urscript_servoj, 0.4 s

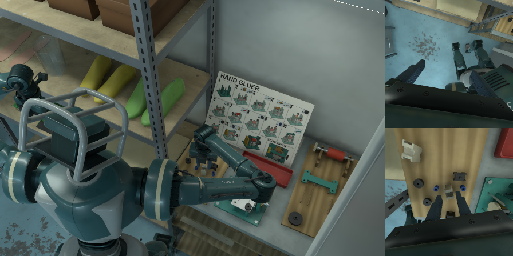R joints 43 67 -60 120 -112 86 -127, 361 -297 70, 0 0 -100, -7 -100 0, 33. L joints 130 60 -75 129 -40 112 -118, 229 221 432, 0 0 -100, -34 -94 0, 110. Torso joints 386. Base. Camera -501 -402 1421, 61 10 -79, 14 -99 -2
servoj([0.7439, 1.1722, -1.0432, 2.0858, -1.9461, 1.4981, -2.2252]) # right
rq_move(178) # right
servoj([2.2660, 1.0541, -1.3102, 2.2504, -0.6986, 1.9550, -2.0628]) # left
rq_move(0) # left
set_torso([0.386])
set_base([0.000, 0.000, 0.0000])

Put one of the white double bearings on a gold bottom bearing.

servoj([0.7375, 1.1709, -1.0489, 2.0818, -1.9588, 1.4887, -2.2287]) # right
set_base([0.000, 0.000, 0.0001])
